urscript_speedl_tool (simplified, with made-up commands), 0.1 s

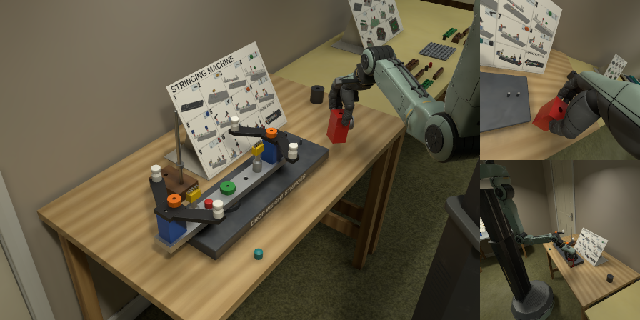R 310 743 1243, 0 100 -1, -21 1 98, 46, tips 20 23 148, 30 88 150, 8 88 149, -14 52 67. Base. Camera 895, 0 59 81, 100 -1 0

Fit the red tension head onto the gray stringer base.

speedl(in_tool([0.056, -0.011, 0.003, -0.01, 0.00, 0.72]), a=5)
rq_move(186)
set_thumb([0.000, 0.000, 0.000])
set_index([0.000, 0.000, 0.000])
set_middle([0.000, 0.000, 0.000])
set_ring([0.000, 0.000, 0.000])
set_base([0.000, 0.000, 0.00])
